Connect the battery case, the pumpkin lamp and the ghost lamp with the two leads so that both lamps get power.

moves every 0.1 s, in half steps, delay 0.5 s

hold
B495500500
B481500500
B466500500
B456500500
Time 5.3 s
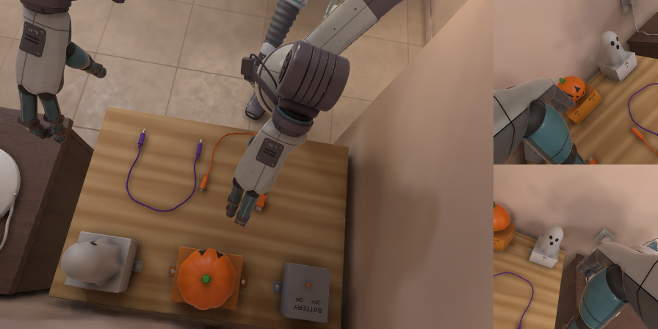C573 R432638319500600500458500409119t521487652i530630654m506630655e410546448 L513655287500600499542501591119t521514652i530370654m506370654e541693370

B457500500
B468500500
B486500500
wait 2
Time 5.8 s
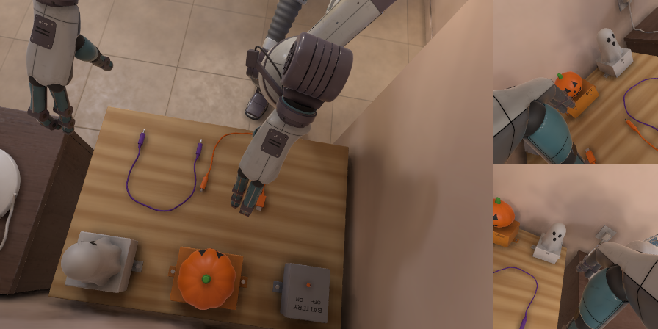C573 R436639327500600501458501409119t521487652i530630654m506630655e413545454 L516656295501600500542500591119t521514652i530370654m506370654e544693376

hold
hold
hold
hold
hold
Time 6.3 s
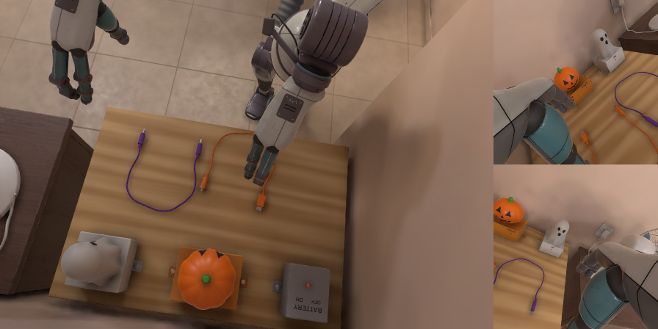C573 R441638338500600500458500409119t521486652i530630654m506630655e419546467 L521655305500600499542501591119t521514652i530370654m506370654e550693389

hold
hold
hold
Rm500499500
Ri497500500m500482500
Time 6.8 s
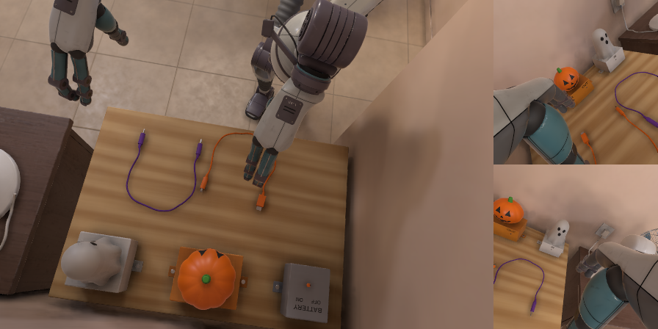C573 R441637338500600500458500409119t521486652i530630654m506630655e419545466 L521655306500600499542501591119t521514652i530370654m506370654e550693388

Ri494500500m500450485
Ri493500499m502434457
Ri495500499m503449443
Rm503478458
hold
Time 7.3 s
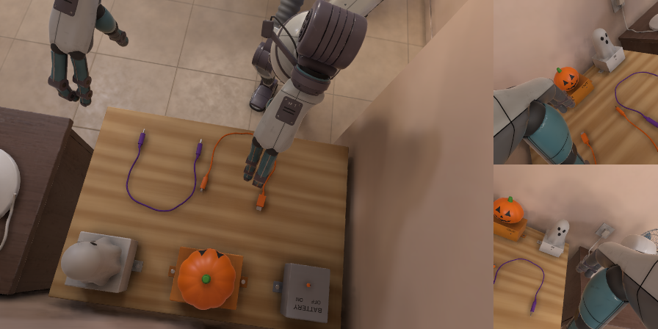C573 R441637338500600500458500409119t521486652i530630654m506629655e419545466 L521655305500600499542501591119t521514652i530370654m506370654e550693388

Rm500499495
hold
hold
hold
hold
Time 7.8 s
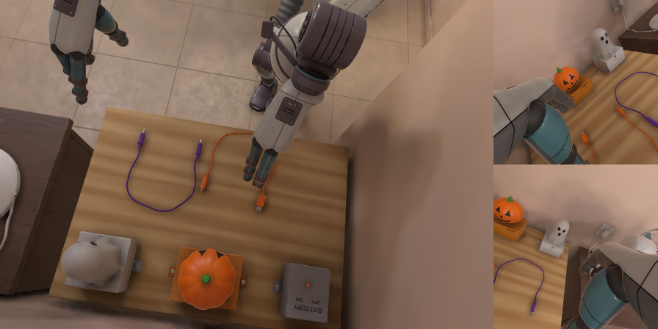C573 R441638338500600500458500409085t521486652i522629653m509555596e419545466 L521655305500600499542501591119t521514652i530370654m506370654e550693388

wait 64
R498508521500494500500t500503501i500490502 L502502501500498500500
R494518545500486500500t500506501i500487502 L505506505e511512503
R489526572498480501500t500509501i500486501 L508512512498494501500e524520506
R487530587498476501500t500510500i500489500 L509516518496492501500e534528509
R486534591500474500500t500510500i500489500 L514522521496490501500e543534511
R488534589502474499500t500510500i500490496 L519526522496488501500e550536509
R490530574502478499500t500510500i501490490 L519526517498488501500e550534507
R493522556499482498500t500510500i502491486 L515522517498492501500e545526504
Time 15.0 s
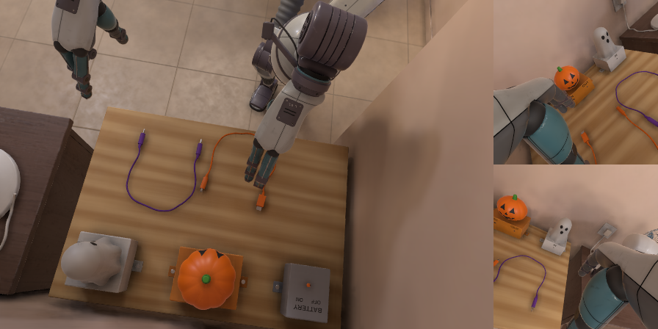C573 R440639342499600500462500407078t522489653i522620654m508554594e417549472 L522656305500600499541501591119t521514652i530370654m506370654e551694388

R494518543502486499500t500510495i502491486 L513518515498492501500e542522501
R495518541502488499500t502511487i502491491 L512518513498492501500e539520499
R495516541502488499500t502511482i501491496 L512516513498492501500e539520499
R494518545502486499500t501509485i501491499e518668534 L513518515498492501500e544520500
R495522547502482501500t500508493i500495500 L515518517498492501500e548520499
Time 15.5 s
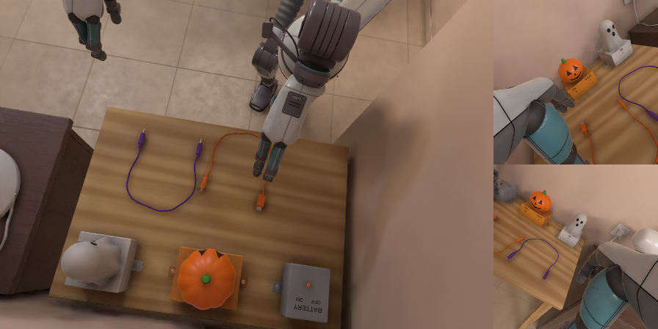C573 R437648364499600498484498401051t522506653i522600650m508554593e411576501 L526661310500600496532504595119t521514652i530370654m506370654e562702391

R497526549502480501500t500509498i501495500 L518520518498490501500e550520500
R497526549500480500500t500508499i500495500 L520522519498490501500e550520500
R508538535500470500500 L523526523496488501500e565522502
R526556511502452499500i500498500 L530534531496484501500e581528506
R532552487502454499500 L529534529496484501500e572522511
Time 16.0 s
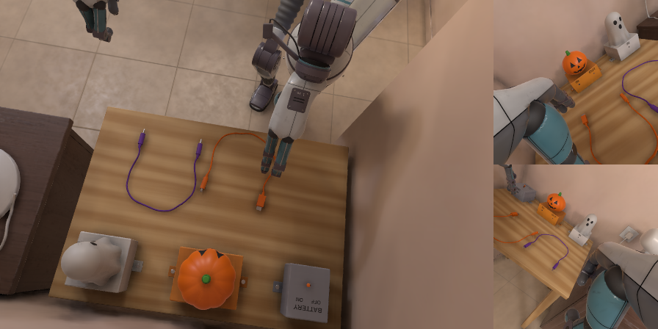C573 R436652375500600498496498400026t524524636i525585635m508554593e413615513 L529666314499600493525507597119t521514652i530370654m506370654e573708391

R523532477500472500500t500502500 L520526519498490501500e546514510
R515514473500486500500t500504500 L512514511500494500500e525508507
R513510473500490500500t500501500i500498499m500500499 L510510512500496500500
R513510473500492500500t501503499i501495498m500500496e478450473 L512510511498496501500
R513510473499492498500t500499500i500501500m500500499e482470474 L511510509498494501500
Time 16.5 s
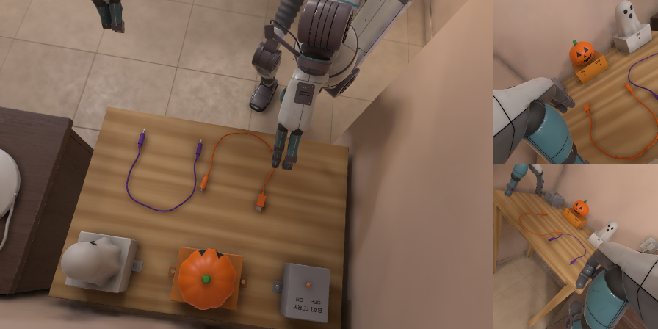C573 R439662385501600497524497403012t524534633i526579635m508554593e421639519 L535672320499599489514511598119t521514652i530370654m506370654e590714392

R513508473499492498500t500501501m500500501e489504468 L511512509500494500500
R514510469499492498500e497554461 L510512512500494500500
R518512460498490501500i500501500e506596442 L511512516498494499500
R522514454498486501500e509602431 L513516517498494499500
R524512452500486500500e508582425 L516516514498494501500
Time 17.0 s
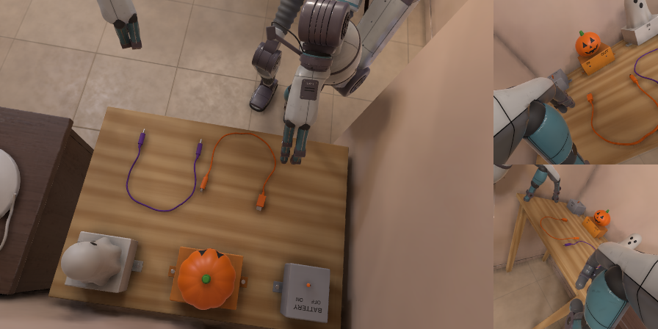C573 R444667378500600498540498409008t524537633i526577634m508554592e415626513 L539677324500599487507513599119t521514652i530370654m506370654e598717395

R527514442500484500500 L516516514498492501500e512510536
R538522423500480500500 L518520518498492501500e508510550
R544526406498476501500 L514518519498492499500
R546526400498474501500 L510512512498494499500
R546526400498472501500 L507506504
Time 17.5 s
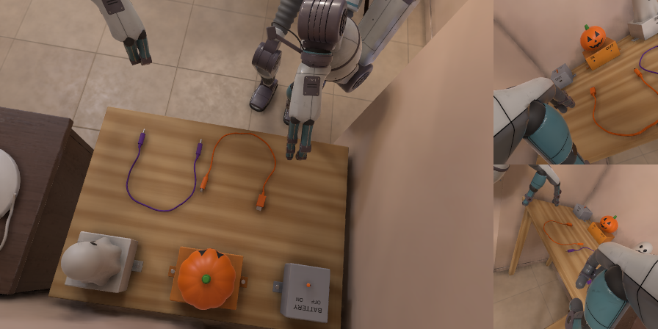C573 R448670368501600497549497413009t524538634i526579635m508554593e414640500 L542680328501599486502514599119t521514652i530370654m506370654e603719400

R549526401500472500500
R549526403500474500500
R547526403498474499500 L500500500
R547526401498474499500
R547526403498474501500
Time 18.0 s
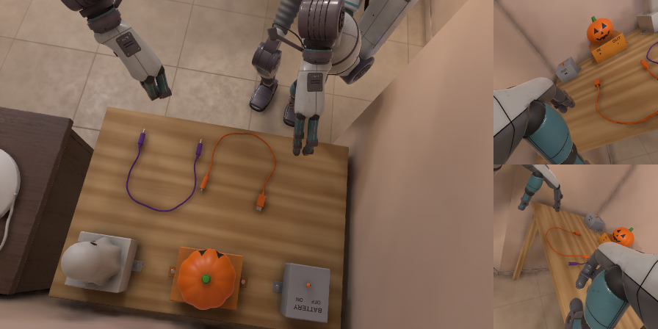C573 R458676348502600497565496424009t524538634i526579635m508554593e418660471 L546684332502599483495517598119t521514652i530370654m506370654e606721409

R548524405498476501500 L500500500
R543524411498476501500
R536520423498480501500
R529514442498484501500
R519508464498490501500
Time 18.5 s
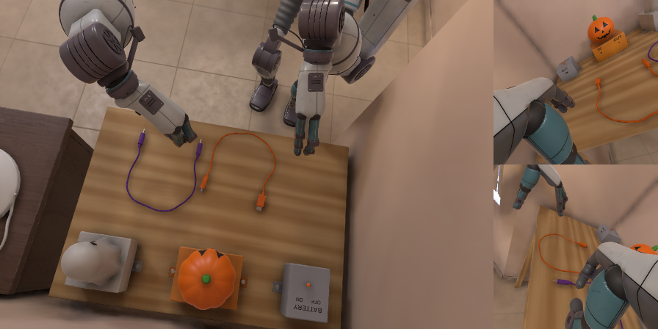C573 R471683321505600498582495443009t524538634i526579635m508554593e428668438 L547684332502599483495517598119t521514652i530370654m506370654e606721410

R508504485
R501500498
hold
hold
R513510501
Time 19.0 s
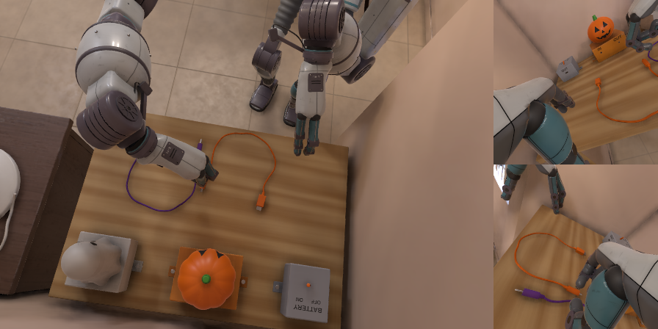C573 R482689300505600499592495461009t524538634i526579635m508554593e440668413 L547685332502599484495517598119t521514652i530370654m506370654e606721410

R527520501
R534528501
R530528502
R519532503500502500500
R508532500
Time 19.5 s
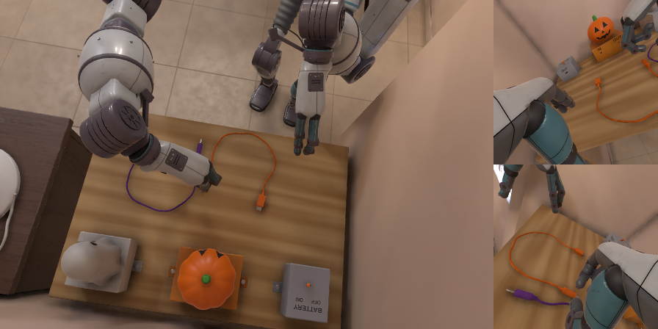C573 R483689298505600498592495462009t524538634i526579635m508554593e441667411 L547684332502599484495517598119t521514652i530370654m506370654e606721410

R502528499
R502520499
R500512500
hold
hold
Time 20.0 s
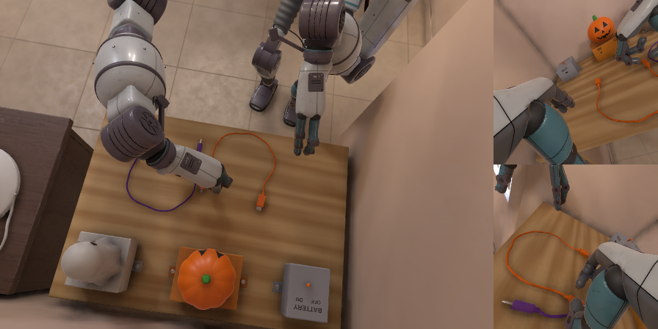C573 R490697298505600498592495461009t524538634i526579635m508554593e444672412 L547684332502599484495516598119t521514652i530370654m506370654e606721410

hold
hold
Rt500503500i500497501
Rt500505500i500496501
Ri500495500
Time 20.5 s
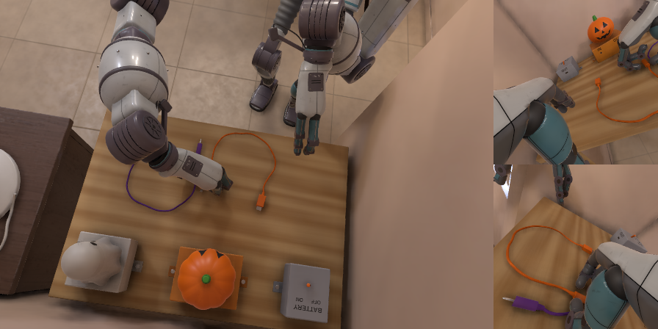C573 R490700298505600498592495461009t524538633i526579635m508554593e445673412 L547684332502599484495517598119t521514652i530370654m506370654e606721410

R502504499i500494500
Rt501503500i501495500
Ri501495500
Rt501500500i500495500
Rt500502499i500497499
Rt501509496i502492495m500500497
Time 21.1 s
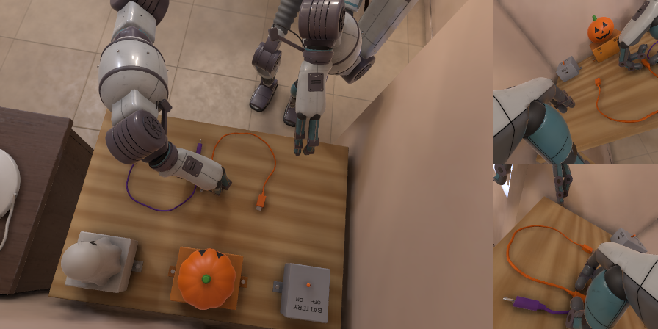C573 R490700298505600498592495461004t524541633i526575636m508554593e445673412 L547684332502599484495517598119t521514652i530370654m506370654e606721410

Rt502514494i503488493m500499496
Rt502515494i502487493m500500496
Rm500500496
Rm500500496
Rm500500496
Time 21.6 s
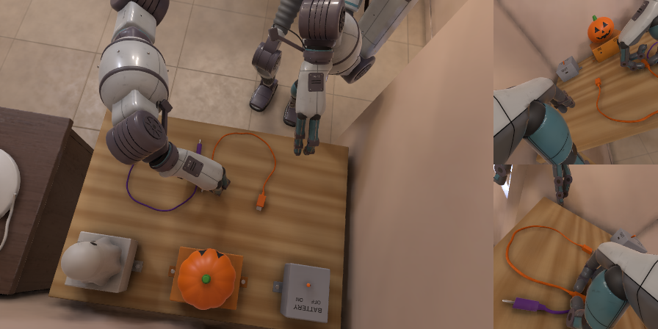C573 R490700298505600498592495461000t524541633i527569636m508554593e445673412 L547684332502599484495517598119t521514652i530370654m506370654e606721410

Rm500500496
hold
R500502500m500500496
R500498500
R500492500
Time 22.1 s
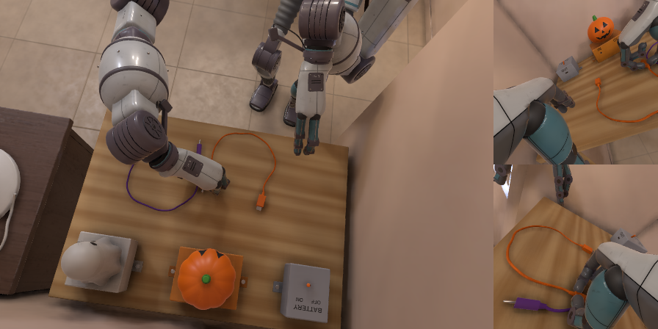C573 R490700298505600498592495461000t524544633i527568635m509554586e445673412 L547684332502599484495517598119t521514652i530370654m506370654e606721410

R500484500i503486492m500502498
R506470492498498501500
R517456481498494501500
R534456457496490501500
R549466432496488501500
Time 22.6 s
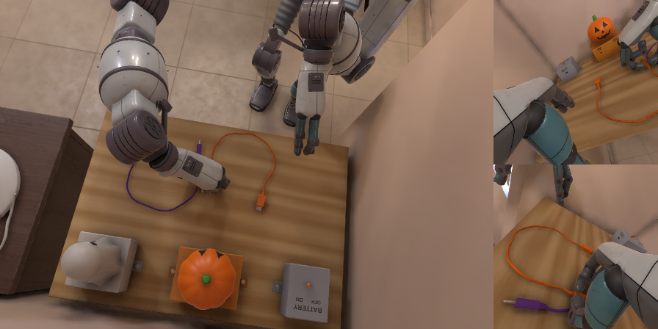C573 R490700298505600498592495461000t524544633i527568636m509554580e445673412 L547684332502599484495517598119t521514652i530370654m506370654e606721410

R561484420496488501500
R564498417496490501500
R552508419494492502500
R535508419494494502500
R515508429496496501500
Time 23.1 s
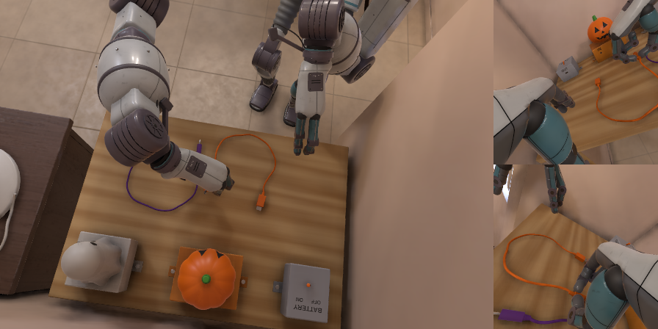C573 R493692293505600496594494465000t524544633i527568636m509556578e446669406 L547684332502599483495517598119t521514652i530370654m506370654e606721410

R503508443
R496506464
hold
hold
hold
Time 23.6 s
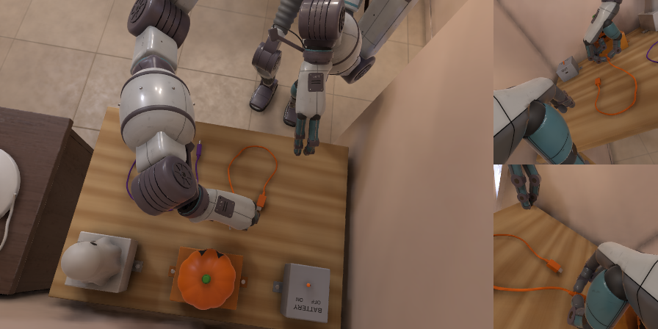C573 R508691270505600494596494474000t523544633i527568636m509556578e464660382 L547684332502599483495517598119t521514652i530370654m506370654e606721410

R498500499
R496500493504498499500t502512494i502488493
R497498488510496497500t502511495i502489494
R499498490510496497500
R500498494508498500500t502510495i502490494
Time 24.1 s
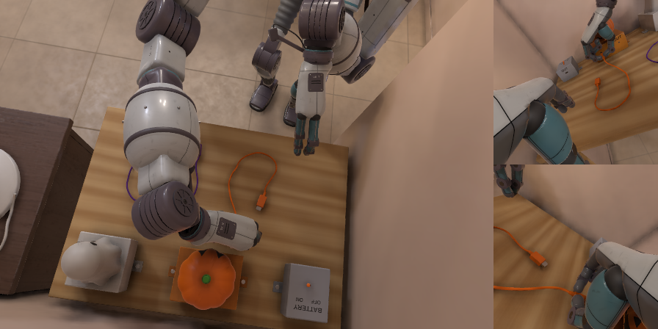C573 R507692264504600493597494475000t523544633i527568636m509556578e467658379 L547684332502599484495517598119t521514652i530370654m506370654e606721410

R499498496t502509496
Ri502491495
hold
hold
R499500498
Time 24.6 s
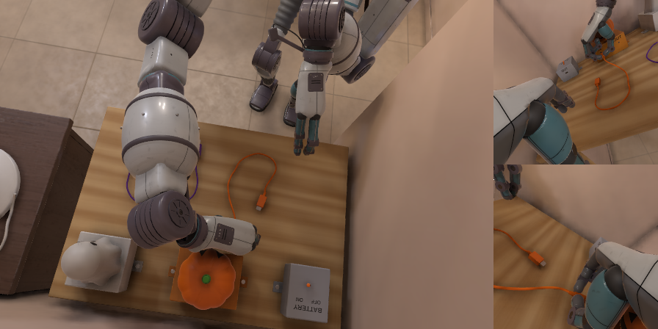C573 R507692262506600498597494476000t523544633i527568636m509556578e470654375 L547684332502599484495517598119t521514652i530370654m506370654e606721410

R499502496
R498500494
R498500492
R497500490
R497502490
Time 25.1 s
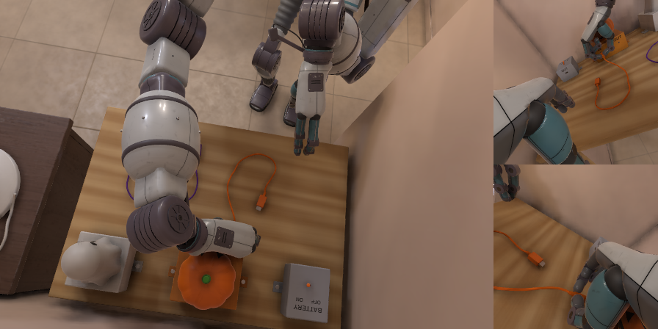C573 R507691262506600500597494476000t524544633i528568636m509556578e471652374 L547684332502599484495517598119t521514652i530370654m506370654e606721410

hold
R498500494500500500500
hold
hold
R498500494486502502500e478514519
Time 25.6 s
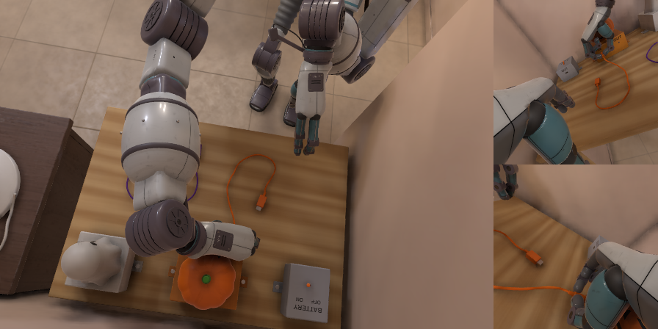C573 R506692260506600500597494477000t524544633i528568636m509556578e472651372 L547684332502599484495517598119t521514652i530370654m506370654e606721410

R499498496472504504500
R498496499466504503500
R498494499464502504500
R499494498462502505500
R499492498464502504500
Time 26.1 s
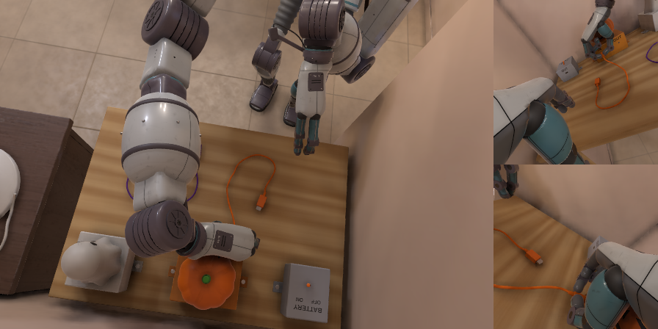C573 R506692260506600499597494477000t524544633i528568636m508556578e472651372 L547684332502599483495517598119t521514652i530370654m506370654e606721410

R498494499476502503500
hold
hold
hold
hold
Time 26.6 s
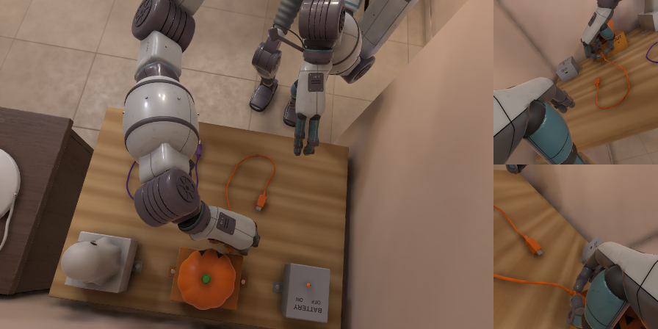C573 R506691259501595470597492478000t525543634i528569636m509556578e463662385 L547684332502599484495516599119t521514652i530370654m506370654e606721410

hold
hold
Rt501514493i502486491m500500501
R499496496t501518490i503482488
R498494492
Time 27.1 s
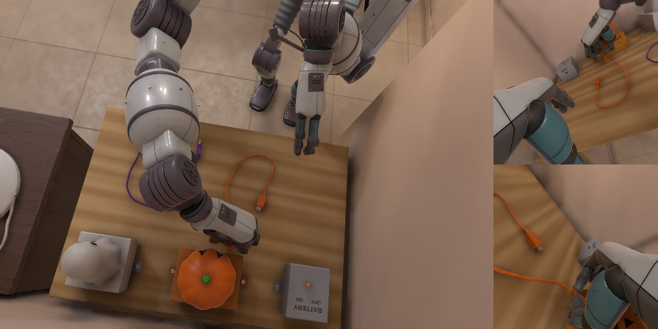C573 R506691259499592461597491478000t525543633i528569637m509556578e461666389 L547684332502599484495517598119t521514652i530370654m506370654e606721410

R499494490t502519490
R499496488
R498496486
R498496484
R498496486
R498496484
